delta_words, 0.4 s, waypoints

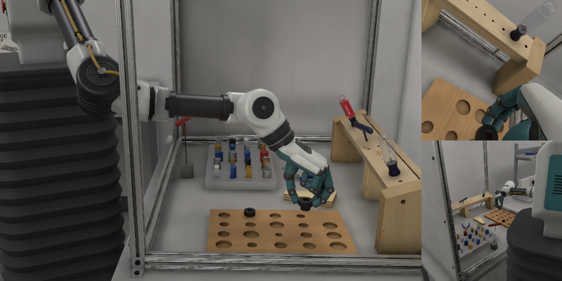R 197 442 932, 0 100 0, 99 0 -17, 25, tips 15 25 124, 24 65 126, 7 66 125, -10 42 56, -22 42 51. Base. Camera 1315, 0 32 95, 100 1 0

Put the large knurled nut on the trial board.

R left 13 up 4 away 68 ccw 28 close 15t501512498i499493498m500494498r499500501l501499501 B500500500
